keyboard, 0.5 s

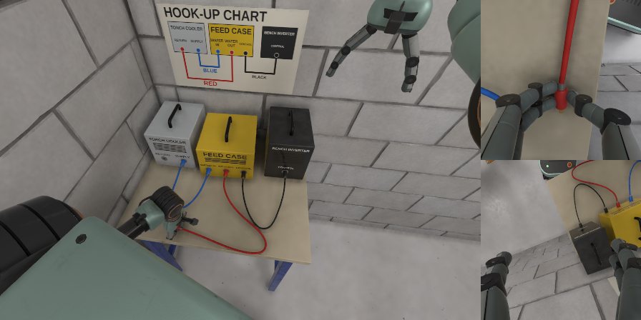R 267 232 426, 0 100 -1, -88 0 47, 126, tips 0 -75 146, 12 74 147, -12 74 147. L -232 765 323, -12 99 12, -25 8 -96, 10, tips 0 14 144, 12 -12 146, -12 -13 146. Base. Camera 1603, 0 76 64, 100 0 0

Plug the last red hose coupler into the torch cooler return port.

R> w1 L> a6 r32 w8 k1 e3 x10 thumb 0 8 6 index 0 -5 4 middle 0 -6 4
